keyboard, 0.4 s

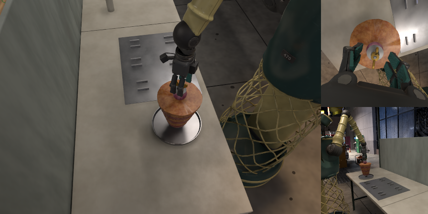R 80 659 572, 0 100 0, 47 0 88, 69. Base. Camera 966, 0 82 58, 100 0 0

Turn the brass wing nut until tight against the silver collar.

> w1 q47
